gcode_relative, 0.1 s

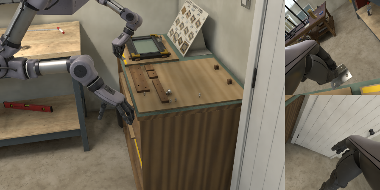R 257 -317 173, -1 -10 -100, 100 5 -2, 96, tips 15 -12 123, 26 105 124, 5 106 125, -16 106 122, -40 102 103. L 95 425 96, 0 0 -100, 81 58 0, 0, tips 15 -40 124, 21 -52 125, 5 -51 125, -12 -43 56, -28 -41 51. Base. Camera 542 -1266 843, -16 85 -51, 99 16 -4

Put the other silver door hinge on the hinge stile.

T2 G91 G1 X11.1 Y12.8 Z2.2 A-0.2 B0.1 C4.3 S0.0
